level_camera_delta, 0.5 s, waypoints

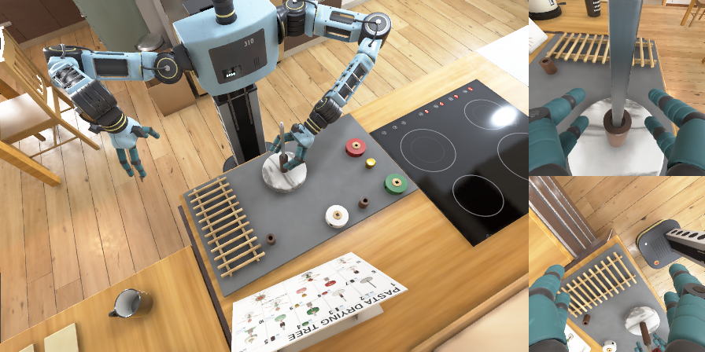R -414 626 432, 0 100 1, 12 -1 99, 112, tips 19 -66 131, 19 66 131, -19 66 131, -19 -66 131. L -12 804 506, -72 53 -45, -54 -1 84, 68, tips 19 42 131, 19 -42 131, -19 -42 131, -19 42 131. Base. Camera 939, -8 88 47, 100 9 0

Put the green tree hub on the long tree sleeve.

R500500500i500500500m500500500r500500500 L580494529500492500525t500513500i500487500m500487500r500513500 B500500500
